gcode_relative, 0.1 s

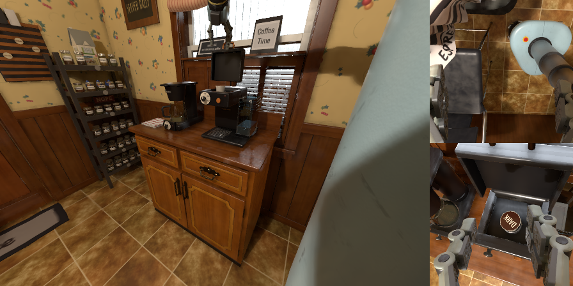R 480 -716 454, 31 -66 -69, -94 -30 -14, 55. L 266 331 346, 0 0 -100, 0 -100 0, 104. Camera 120 -79 345, 46 -77 -44, -86 -52 0

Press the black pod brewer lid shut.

T1 G91 G1 X-0.1 Y-1.4 Z2.6 A1.2 B-1.9 C-1.9 S52.8
